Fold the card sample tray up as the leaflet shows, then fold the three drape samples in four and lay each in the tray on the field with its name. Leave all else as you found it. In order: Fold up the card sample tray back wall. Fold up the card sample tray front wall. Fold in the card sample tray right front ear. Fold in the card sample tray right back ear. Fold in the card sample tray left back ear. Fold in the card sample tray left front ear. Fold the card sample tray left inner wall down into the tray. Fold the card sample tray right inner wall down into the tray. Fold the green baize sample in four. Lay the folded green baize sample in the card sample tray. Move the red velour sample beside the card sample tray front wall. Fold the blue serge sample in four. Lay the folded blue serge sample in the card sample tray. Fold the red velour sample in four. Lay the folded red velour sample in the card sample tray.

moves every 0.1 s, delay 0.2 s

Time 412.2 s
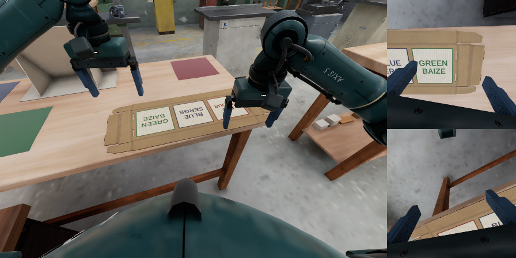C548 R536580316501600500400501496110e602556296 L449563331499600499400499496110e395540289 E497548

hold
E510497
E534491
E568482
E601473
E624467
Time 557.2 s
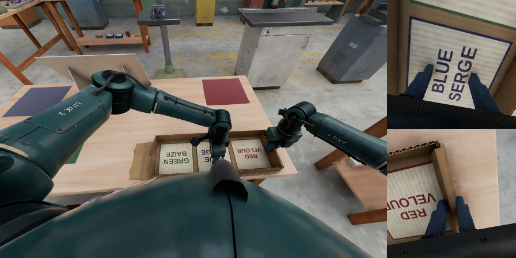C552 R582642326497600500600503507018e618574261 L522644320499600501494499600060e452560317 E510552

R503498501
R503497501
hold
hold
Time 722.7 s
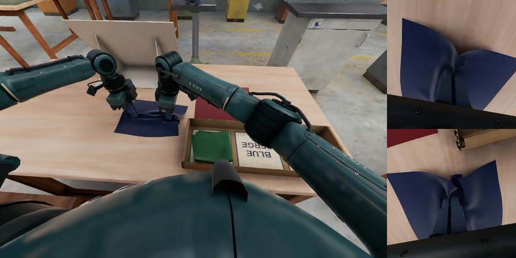C552 R476612344487599501491500400002e540562295 L442611347514599500509498600002e385551290 E510552

R502483500 L497483501
R503482501 L497482501
R503482501 L497482500
R502482501 L498482500
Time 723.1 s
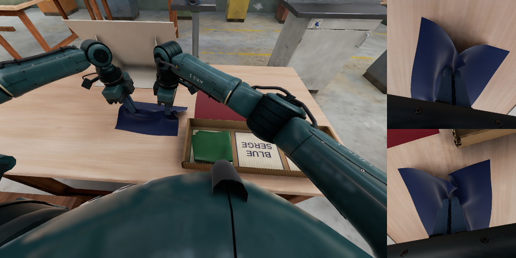C552 R476606343486599502491500400002e541559296 L442604347514599500509498600002e385549290 E510552

R502481501 L498481499
R502481501 L498482499
R502481501 L498481500
R502481500 L498481501
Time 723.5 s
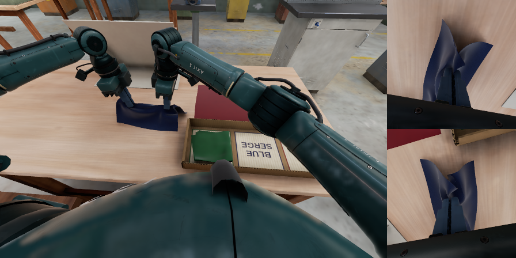C552 R476598344486599501491500400002e540555297 L442597347514599500509498600002e385548290 E510552

R502481500 L498482501
R502482501 L498482500
R502483501e498484503 L498483499
R501489501e499487502 L497488499
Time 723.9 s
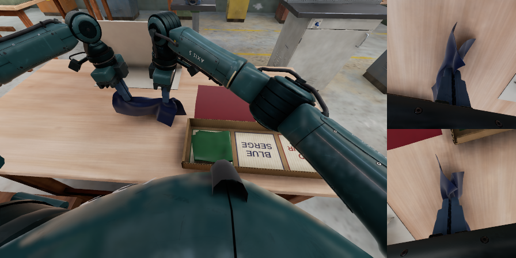C552 R476590344486599501491500400002e540551297 L442589347514599500509499600002e385546291 E510552

Re501493501
hold
hold
hold
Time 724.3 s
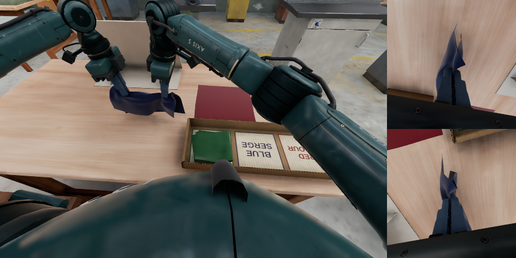C552 R476586344487599501491500400002e540547298 L442584346514599500509498600002e385544291 E510552

hold
hold
hold
hold
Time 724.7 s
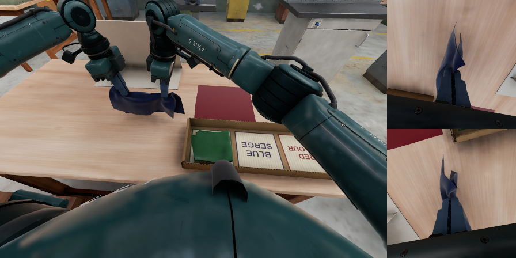C552 R476586344486599501491500400002e540547298 L442584346514599500509499600002e385544291 E510552

R503499504504500499500 L499500505504499501500e499496499
R503498507508499499500 L500500509507498501500
R502498509509500499500 L500500511510499501500
R502500510509501498500 L499501511510500501500
R502500510511500498500 L498500511511500500500
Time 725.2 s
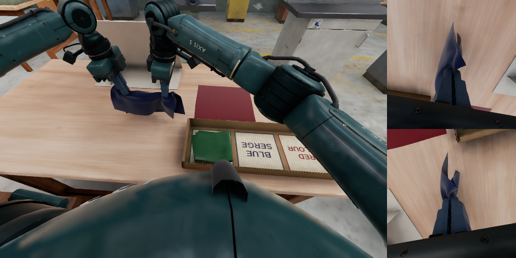C552 R476586345487599507492506401002e542547298 L442585348514599505508494600002e385544291 E510552

R502500510512500499500 L499500510511500499500
R503501511512500499500 L499500510512500499500
R503501511512500499500 L499501511512500500500
R503501511512501498500 L499501511512500500500
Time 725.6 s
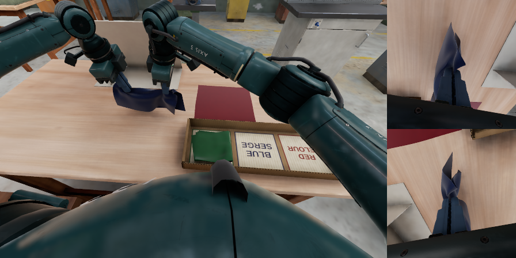C552 R476586349488597521492520402002e544547298 L443585352514597520508479597002e383544288 E510552

R503501511512501498500 L499501511512500500500
R502501511512500499500 L499501511512500500500
R502501511512500499500 L500501511512500499500
R502501511511500499500 L500500511512499499500
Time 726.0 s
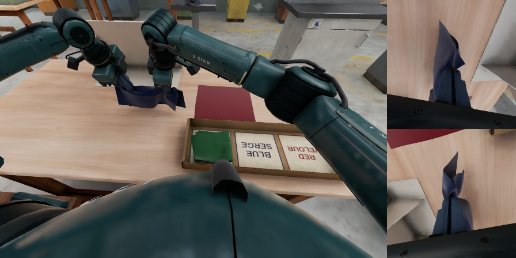C552 R477586354490592537492536407002e547548299 L443585357515592536508463593002e381545285 E510552

R502501510511500498500 L499501509511499500500
R501504504507501499500 L498504503507500500500
R501507497 L498508496
R501510493501500500500 L497510493
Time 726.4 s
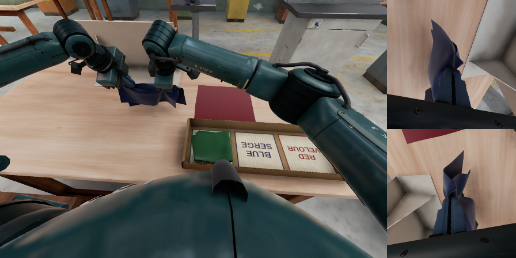C552 R477587358490585551493551414002e550549299 L444586361516585550507448585002e379546283 E510552

R501510492 L497509492
R501509491 L497508490
R500507489 L497508489
R500507488 L497508488
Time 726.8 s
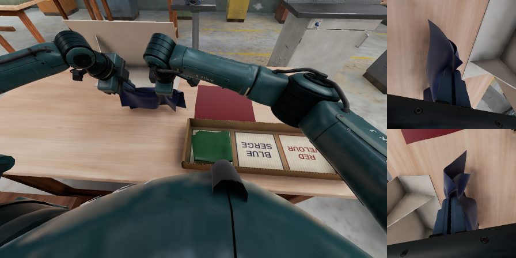C552 R477590356490584554493553416002e551551299 L443589359517584552507446584002e378546280 E510552

R500507489 L497507488
R501507489 L497507488
R501507488 L497507488
R500508487 L497508488
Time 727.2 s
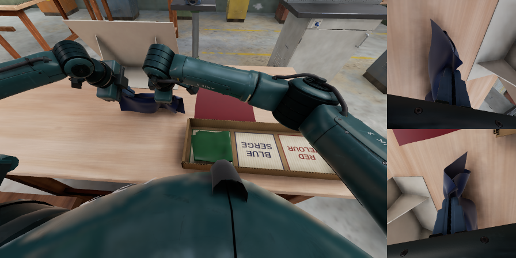C552 R476593351490584554493553416002e553553299 L443592354517584552507446584002e376546277 E510552

R500510488 L497509488
R500510488 L497510488
R500510488e500514497 L497510488
R500510488e499518496 L497510488
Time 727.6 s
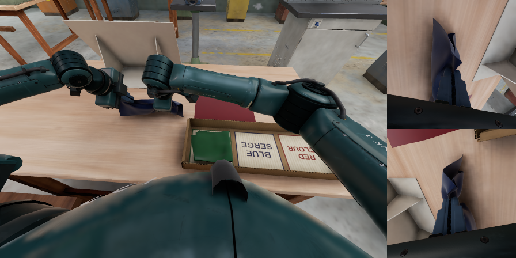C552 R476596346490584554493553416002e554556298 L443595349517584552507446584002e374546274 E510552

R500510488e499520495 L497510488
R500509488e498518495 L497510488
R500510488e499519494 L497510488
R501510489e499518494 L497511488
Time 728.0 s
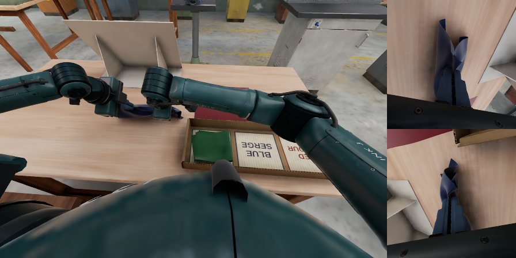C552 R476600341490584554493553416002e554562297 L442599344517584552507446584002e373546270 E510552

R500510489e499516494 L497511488
R500510490e498515494 L497510488
R500510490e498515493 L497510489
R500510489e498515493 L497510489
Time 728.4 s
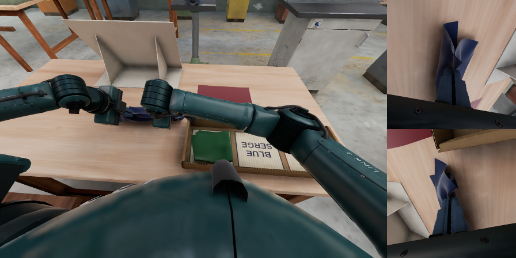C552 R475604336490584554493553416002e553569294 L442603339517584552507446584002e372546267 E510552

R500510489e498514493 L498510489
R500511489e498514493 L498511489
R500510489e499514493 L498510489
R500508490e499512494 L497508490
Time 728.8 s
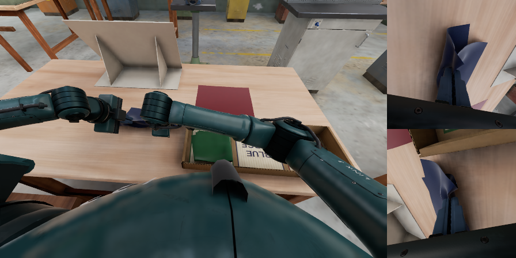C552 R475609332490584554493553416002e553576292 L441607334517584552507446584002e371545265 E510552

R500505492e498509495 L497505492
R500503493e498507495 L498504493
R500503493e498506496 L498504493
R500504493e498506496 L497505493
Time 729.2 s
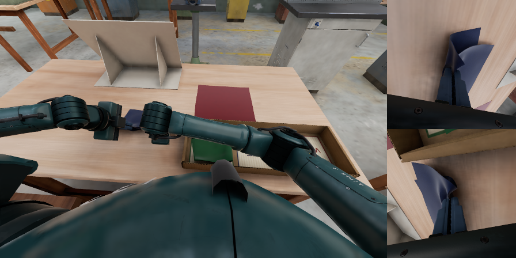C552 R475612328490584554493553416002e552581289 L441610330517584552507446584002e370545263 E510552

R500504494e498506496 L497505493
R500502496 L497503496
hold
R501500500
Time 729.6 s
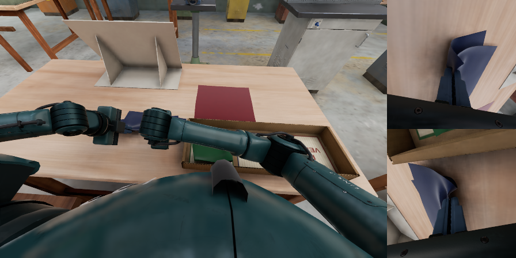C552 R474614325490584554493553416002e552583287 L441612327517584552507446584002e370545261 E510552

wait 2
R501499502500501500524 L498498499501499501524
R501497503 L497496499
R500497502
hold
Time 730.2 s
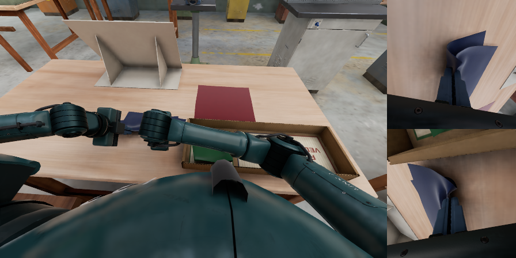C552 R474614325490584554493553416003e552584287 L440612327516584552507446584006e370544261 E510552

L500499501
R500498500499500500500 L500498500499500500500
R500495497496500500500 L500495497495500500500
R500491493492500501500 L499492493491500501500
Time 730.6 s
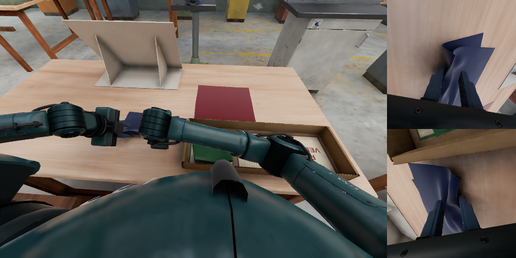C552 R474613325491584554492553416026e552583287 L440611327516583553507446584026e370544260 E510552

R500490490489500501500 L498490491489500501500
R500490490488500501500 L499489491489500501500
R500490491489500501500 L498490491489500501500
R500489493489500501500 L498490493489500501500
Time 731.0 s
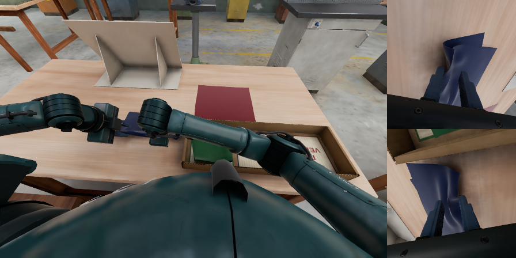C552 R475610323490589545492544411026e551583288 L440608325515589544507455589026e370543260 E510552

R502488500490500500500 L497489500490500500500
R505487507491500500500 L496488508491500500500
R508488512492500501500e503486508 L495487512492500501500
R508488512492500501500e506481511 L495487513492500501500
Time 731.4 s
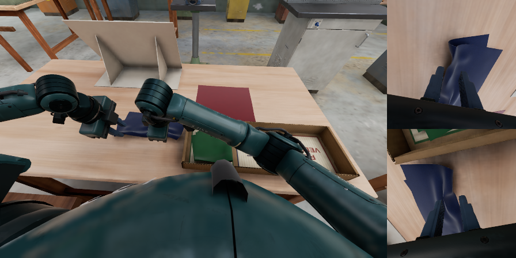C552 R475605320489595531491530405026e548581288 L439604322514594530508469595026e370543262 E510552

R508487511492501501500e504482510 L495487513492500501500
R507488511492500501500e501488506 L495488513492500501500
R507493513494500501500 L496493515494500500500
R506499516495500500500 L497500517495500500500
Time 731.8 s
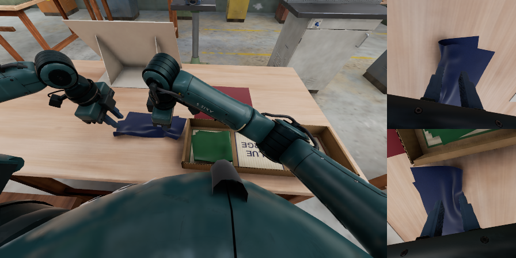C552 R478600325488597519491518402026e550574292 L437598327514597518508481598026e372544268 E510552

R506502517495500500500 L497503518495500501500
R506503518495500500500 L497503518495500501500e508501517
R507503517496500500500e501490504 L497503518496499500500
R506503516496500501500e503486506 L497503518496499500500
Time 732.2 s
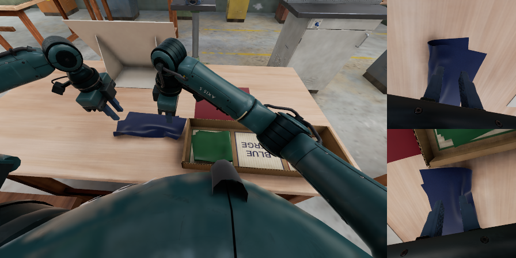C552 R481598331488599510491509401026e549571294 L435597334513599509508490599026e375546275 E510552

R506503518496500501500 L497504518495500501500
R506503517496500500500 L498503518496500501500
R503501510497500500500 L499502511
R501500504 L499500504499500500500
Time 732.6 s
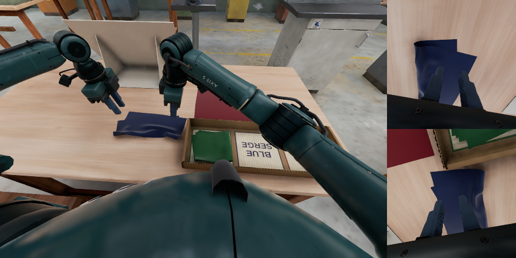C552 R483600338487599504491503400026e549566295 L434598342513599503508496600026e379547282 E510552

hold
L500500500
hold
hold
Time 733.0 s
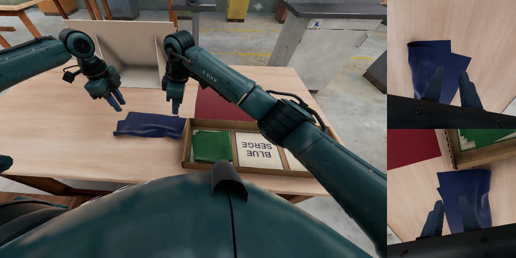C552 R484600341487599501491500400026e548564296 L433598345512599500508499600026e381547285 E510552

R503503499500502498500 L500506502501501502500
R507507499500503496500 L501512505501502505500
R509509500499504495500 L501515507500502506500
R508508500499503495500 L501514507500502506500
R507508499499503494500 L501513506501503506500
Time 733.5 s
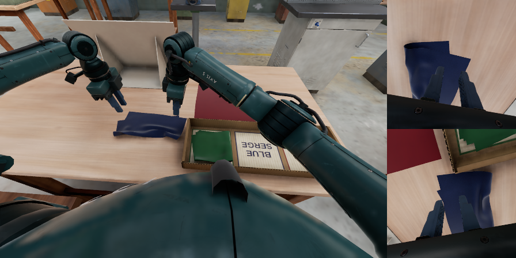C552 R485601341490599502489500401026e548564296 L434601346509600501509498600026e382548286 E510552

R507509498500503494500 L501513506501503506500
R505511499 L500511504
R503514499500501499500 L500510502500500502500
R501515499 L500508501
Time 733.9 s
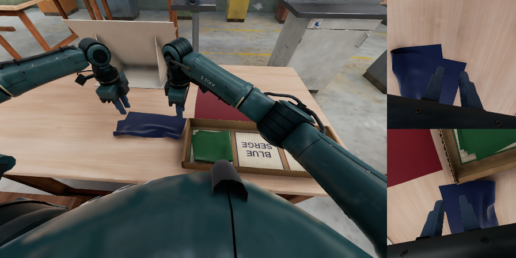C552 R489605340498600501484501401026e548565296 L434607348501600501513499599026e385550290 E510552

R501515500 L500508500
R501515501 L499508500
R501514500 L499508500
R501509500 L500505500
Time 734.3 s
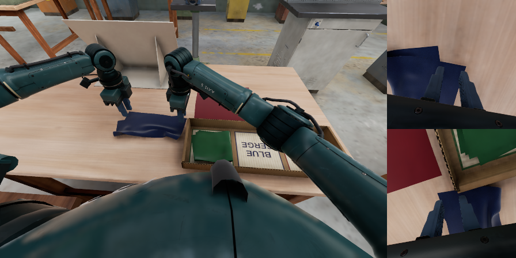C552 R489611340499600501483501401026e548567295 L434610349499600501513499599026e386551291 E510552

R500504500
hold
hold
hold
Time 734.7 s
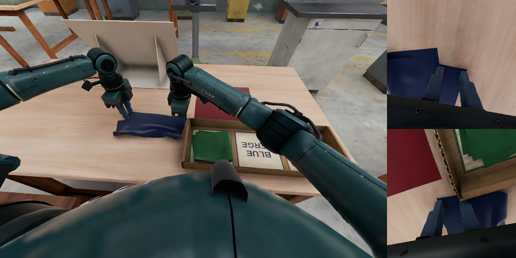C552 R490615340499600501483501401026e549569294 L434613349499600501513499599026e386552291 E510552

R500501500 L500501500
R500503500 L499504501
R500505500 L499506501
R500505500 L500507501
R500504500 L500506501
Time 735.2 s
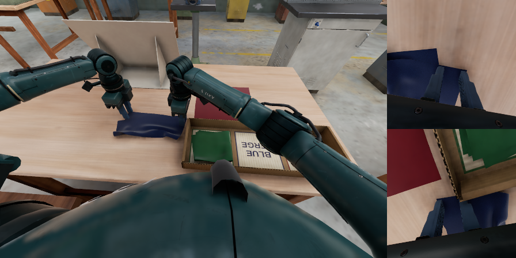C552 R490616340499600501483501401026e549569294 L434614349499600501513499599026e386552291 E510552

R501505500499500500500 L500505501
R500504500 L500505501500500499497
R500503500 L500504500500500499509
L499503500
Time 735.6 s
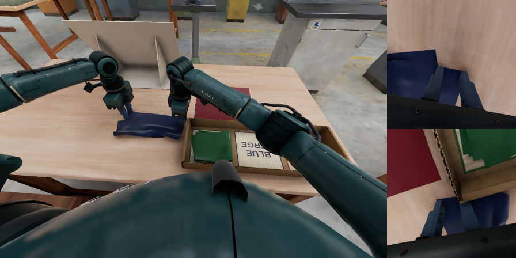C552 R490616340498600501483500401026e548570294 L434615350499600501513499599027e386553292 E510552

hold
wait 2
R501502500500500500497 L500503500500500501497
R501502500500500500496
R500503500
